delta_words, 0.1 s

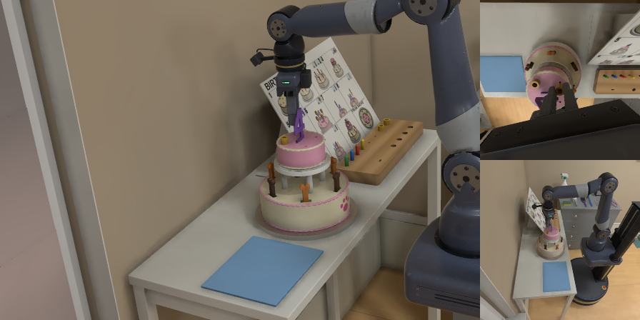R 56 664 1668, -1 100 0, 24 0 97, 16. Base. Camera 1740, -4 41 91, 99 11 0

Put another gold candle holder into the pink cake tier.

R down 3 close 2 B500500500
